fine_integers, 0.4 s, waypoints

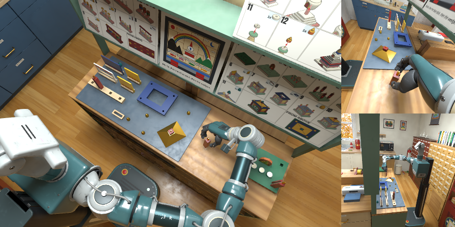R 465 -319 107, -33 14 -94, 36 93 1, 34, tips 15 22 125, 23 71 125, 6 71 125, -9 40 65, -21 39 59. Base. Camera 183 -367 1027, 30 26 -92, 57 -82 -5
46477,-31923,10680,-5057,-27402,-1087,3445,1501,2154,12480,2326,7079,12517,646,7120,12507,-948,3995,6548,-2098,3905,5907,0,0,0

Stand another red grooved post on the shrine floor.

46395,-31996,10704,-5061,-27390,-1107,3056,1506,2636,12426,2328,6761,12523,649,6711,12510,-931,4002,6574,-2132,3917,5939,-1,3,-4
